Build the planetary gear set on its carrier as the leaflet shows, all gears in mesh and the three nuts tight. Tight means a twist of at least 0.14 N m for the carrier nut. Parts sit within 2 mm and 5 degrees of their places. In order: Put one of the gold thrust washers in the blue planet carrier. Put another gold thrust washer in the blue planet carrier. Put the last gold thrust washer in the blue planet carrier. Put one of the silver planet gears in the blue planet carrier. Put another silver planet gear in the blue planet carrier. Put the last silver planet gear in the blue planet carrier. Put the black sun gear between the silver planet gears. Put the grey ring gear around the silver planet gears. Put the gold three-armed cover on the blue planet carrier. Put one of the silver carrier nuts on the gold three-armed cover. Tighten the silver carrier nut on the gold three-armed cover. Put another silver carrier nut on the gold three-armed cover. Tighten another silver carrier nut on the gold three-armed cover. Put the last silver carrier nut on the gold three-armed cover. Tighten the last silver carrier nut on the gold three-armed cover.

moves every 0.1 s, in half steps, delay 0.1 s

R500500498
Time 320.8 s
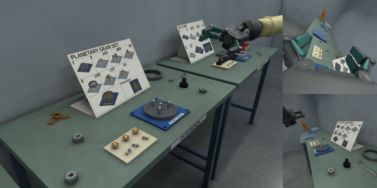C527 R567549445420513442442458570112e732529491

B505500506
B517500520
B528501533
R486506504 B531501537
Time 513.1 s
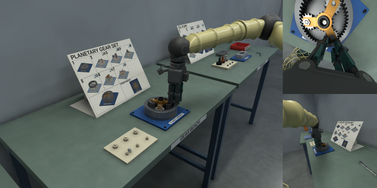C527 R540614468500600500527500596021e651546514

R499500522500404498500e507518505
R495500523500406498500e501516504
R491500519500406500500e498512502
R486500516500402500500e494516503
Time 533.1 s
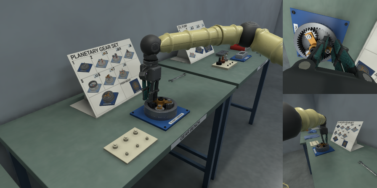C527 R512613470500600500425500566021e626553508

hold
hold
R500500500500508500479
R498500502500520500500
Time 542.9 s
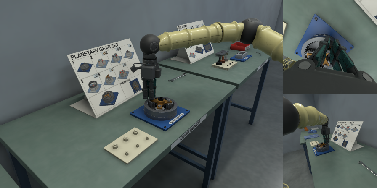C527 R511613476500600500542500591012e627548507

R514498510502600498500
R515498508502600498500
R517498506502600498500
R518498502502600498500e514482500
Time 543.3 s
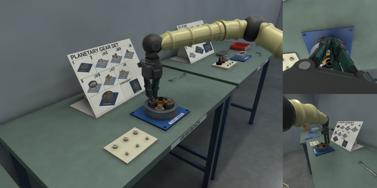C527 R514613478499600500593501536012e630545508

R518498500500600498500e512486500
R518498496500598498500e510478497
R515498494500594498500e507476495
R509498495500564498500e504488497
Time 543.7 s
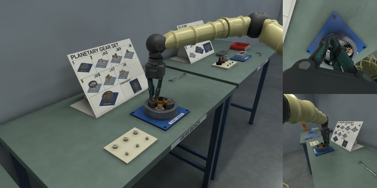C527 R518613478499600500589501454012e634539507

R504498497500524498514
R497498506500468498509
R490498515500424500500
R484500514500406500500
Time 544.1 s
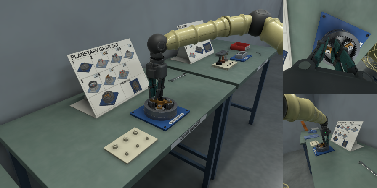C527 R518613478500600500584500446021e634539507

R479500511500402500500e484524502
R476500503500402500500e480526501
R475500497500400500500e477520497
R476500489500398500500e475518495
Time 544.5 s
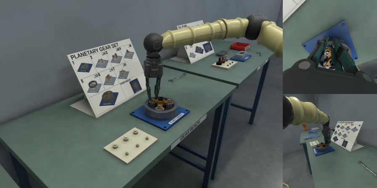C527 R514613481500600500597500526021e629545508

R477498483500396500500
R481502478500394500500
R487500476498394500500
R491500475498394500500e488520500
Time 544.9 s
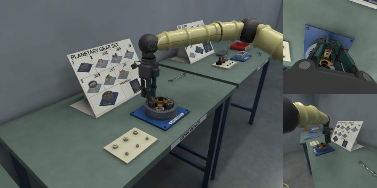C527 R509613477501600500549500587021e624548506

R498500474500392500500
R507500475500394500500
R513498476498394500500
R518498483498394500500e511516509
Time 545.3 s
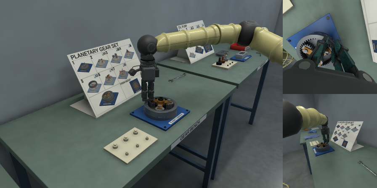C527 R509613472501600500479500598021e623550507

R519500489498404500500e515516510
R511502494500442500500e511510507
hold
hold
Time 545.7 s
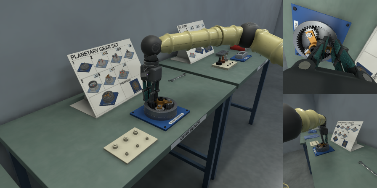C527 R512613470500600500424500564021e626553508

R500498500500502500479
R500498500500506500500
R500498500500518500500
R495500507500552500500
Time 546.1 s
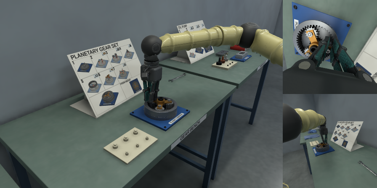C527 R512613470500600500426500567012e626553508

R491500511500586500500
R494500515500600500500e497490496
R496500517500604500500e500492498
R500500516502604500500e502488498
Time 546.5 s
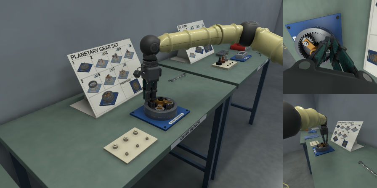C527 R511613473500600500480500598012e625551507

R502500516502604500500e506486499
R506500515502602500500e506486499
R510500515502602500500
R512500513502602498500
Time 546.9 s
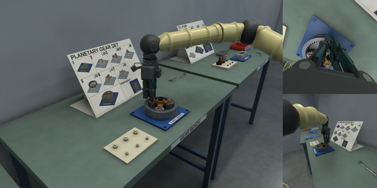C527 R511613476500600500556501583012e628547508

R515500510502602498500
R517498508502602498500e516484502
R517498504502600498500e512486500
R518498500502598498500e512480498
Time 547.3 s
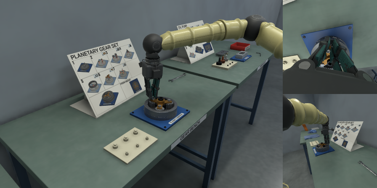C527 R514613478500600500596501528012e630545508

R518498498502598498500e512480498
R517498494502598498500
R513498494500582498500
R507498495500548498500
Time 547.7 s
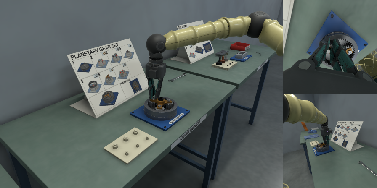C527 R518613478499600500589501455012e633540508

R500498502500502498515
R493498511500448498509
R488498518500414500500e493522505
R482500515500402500500e488526504
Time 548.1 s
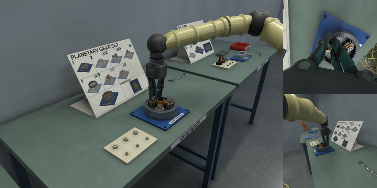C527 R518613479500600500591500460021e633541508

R479502509500402500500e482524500
R476500499500400500500e480520499
R475500493500400500500e477518497
R476500487500398500500
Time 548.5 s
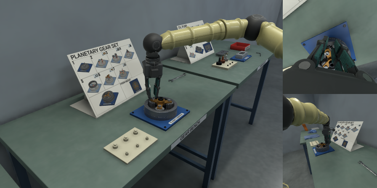C527 R513613481500600500594500533021e628546507

R479500481500394500500
R483500478498394500500
R489498475498394500500e486518498
R492500473500394500500e488520500
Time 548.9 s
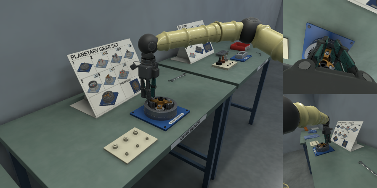C527 R509613477501600500550500586021e625548507

R500502474500394500500
R509500475498394500500
R515498480498394500500
R520500485498392500500e515516510
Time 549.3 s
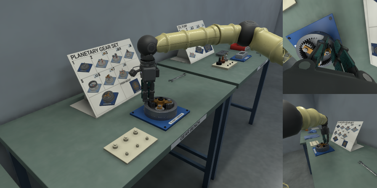C527 R509613471500600500463500593021e624551507

R517500490498416500500e513514508
R508500497500462500500e509508505
hold
hold
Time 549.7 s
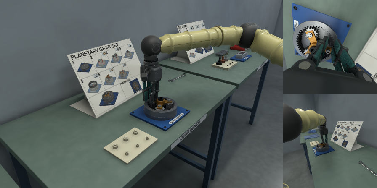C527 R512613470500600500424500565021e626554508

R500498500500506500479
R500498502500518500500
R497498506500552500500
R493500511500586500500
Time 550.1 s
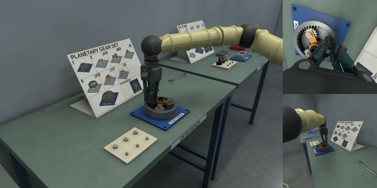C527 R512613470500600500432500573012e626553508

R494500515502600500500
R496500517502604498500e500492498
R500500518500606498500
R504500518502606500500
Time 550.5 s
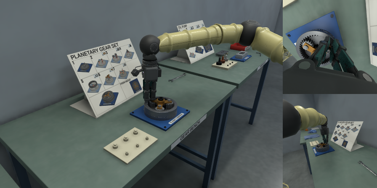C527 R510613474500600500500500600012e626550507

R508500515502604500500
R510500515502604500500
R514500512502602498500e510488501
R515500510502604498500e510488501
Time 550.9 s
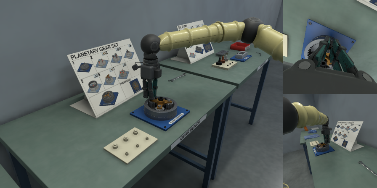C527 R512613477499600500571501570012e628547508

R517498506502604498500e514482500
R519498504502600498500e514482500
R518498500502598498500
R518498496502598498500
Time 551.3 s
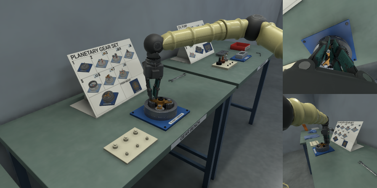C527 R515613479499600500600501509012e631544508

R517498494500598498500
R513498492500582498500
R507498495500548498500e504494499
R500498502500502498514
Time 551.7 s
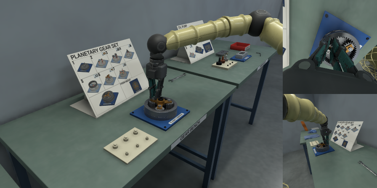C527 R518613478499600500582501442012e634539507

R493498509500448498509
R488498516500414498500
R484500514498402500500
R479502509498402500500e484526502
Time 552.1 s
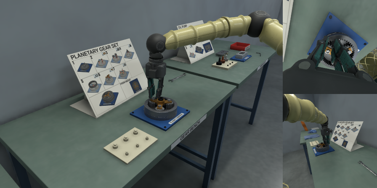C527 R517613479500600500595500468021e633541507

R476502501500400500500e480526501
R475500493500398500500e477520497
R476498487500398500500e477516495
R479500483500396500500e477516495
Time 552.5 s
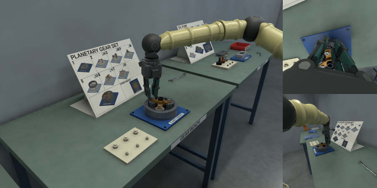C527 R512613480500600500586500551021e627547507

R483500478500394500500e481516496
R489500475498394500500
R492500473498394500500
R500500474500394502500
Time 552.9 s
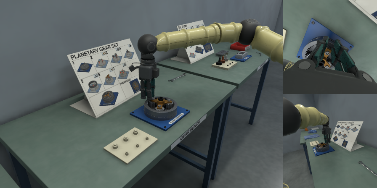C527 R509613476501600500532500595021e624549507

R509500475500392502500e505514505
R517498479498392500500e507518507
R520500487498394498500e511518509
R517500492500418500500
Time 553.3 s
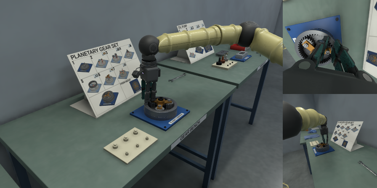C527 R511613470500600500444500583021e625553508

R510500497500462500500
hold
hold
R498500500500506500479
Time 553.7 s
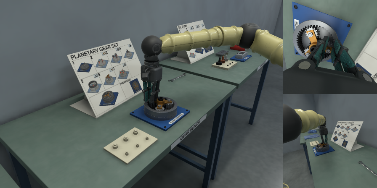C527 R512613470500600500424500565021e626554508

R498498502500518500500
R495498507500552500500
R491498511500586500500
R494498515502602500500e497488496
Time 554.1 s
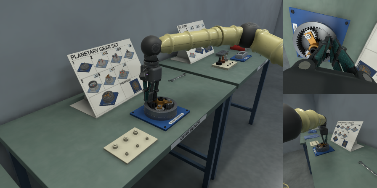C527 R511613471500600500445500583012e625552508

R496498517502604500500e500490498
R500498516502602500500e502486498
R502498516502602500500e508484499
R506498515502602498500e508486499
